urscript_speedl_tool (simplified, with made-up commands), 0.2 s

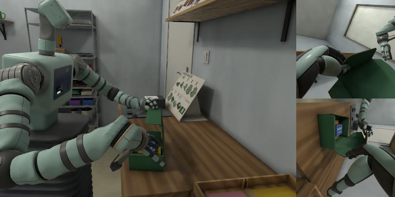R 42 336 560, 71 69 14, -13 -7 99, 81, tips 12 -11 103, 18 89 104, 3 90 105. L 36 299 865, 43 28 -86, 10 93 35, 0, tips 14 -47 100, 18 -60 104, 3 -57 105. Camera 1276, 0 27 96, 100 -2 0

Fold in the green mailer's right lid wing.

right: speedl(in_tool([-0.101, -0.017, 0.072, -0.04, -0.10, -0.05]), a=5)
right: rq_move(0)
right: set_thumb([0.000, 0.000, 0.000])
right: set_index([0.000, 0.000, 0.000])
right: set_middle([0.000, 0.000, 0.000])
left: speedl(in_tool([0.000, 0.000, 0.000, 0.00, 0.00, 0.00]), a=5)
left: rq_move(255)
left: set_thumb([0.000, 0.000, 0.000])
left: set_index([0.000, 0.000, 0.000])
left: set_middle([0.000, 0.000, 0.000])
